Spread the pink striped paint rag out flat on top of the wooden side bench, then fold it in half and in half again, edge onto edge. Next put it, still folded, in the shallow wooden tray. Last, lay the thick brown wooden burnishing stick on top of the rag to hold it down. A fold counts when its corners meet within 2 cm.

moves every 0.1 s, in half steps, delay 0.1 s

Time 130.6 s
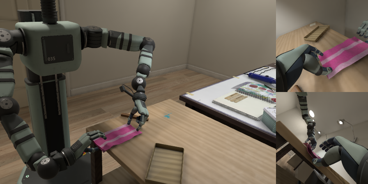C523 R470633431569543558533410528045t512511605i518567605m503568605r490569602e384601432 L501631460460585466436500577031t513491604i512430605m506464562r492466555e515563561

R505500509 L496510498
Ri500501500
hold
hold
hold
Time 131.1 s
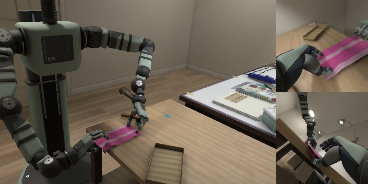C523 R471634433569543558533410528046t512510605i518569605m503569605r490569602e385602434 L501633460460585466436500577031t513491604i512430605m506464562r492466555e515564560

hold
R496498500
hold
hold
R497498502
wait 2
R495506499
R491516496
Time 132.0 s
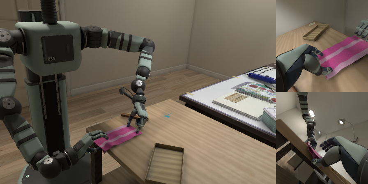C523 R471634433569543558533410528046t512510605i518569605m503569605r490569602e385602433 L501633460460585466436500577031t513491604i512430605m506464562r492466555e515564560

R496520500
R500518504
R506510510
R509504511
